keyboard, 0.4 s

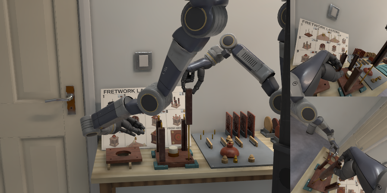R 166 273 1358, -22 97 -2, -97 -22 -1, 9, tips 15 31 124, 15 63 125, 6 45 63, -10 43 56, -22 42 51. L -28 435 1368, 86 49 13, 2 22 -98, 11, tips 15 -34 124, 21 -60 126, 4 -60 125, -12 -60 122, -28 -62 109. Base. Camera 581, -1 21 98, 100 3 0

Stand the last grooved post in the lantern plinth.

R> f64 x9 L> x1
